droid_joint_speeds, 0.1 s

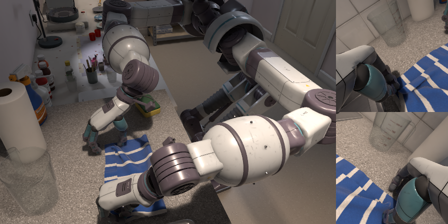R joints 136 -20 -92 76 -118 88 -88, 647 455 172, 3 0 -100, 100 8 3, 52, tips 21 22 153, 30 94 155, 6 94 155. L joints 90 95 -50 87 112 -58 -22, 646 713 178, 2 -11 -99, -98 20 -4, 0, tips 19 -54 151, 31 -60 154, 5 -57 153. Torso joints 286. Camera 650 1127 832, -22 -75 -63, -96 28 1

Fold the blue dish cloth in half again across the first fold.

[0.00, 0.00, 0.00, 0.04, 0.00, 0.02, 0.03, 0.64, 0.000, 0.012, 0.000, 0.000, 0.000, 0.000, 0.000, 0.000, 0.000, 0.00, 0.00, 0.00, 0.00, 0.00, 0.00, 0.00, 1.00, 0.000, 0.000, 0.000, 0.000, 0.000, 0.000, 0.000, 0.000, 0.000, 0.000]
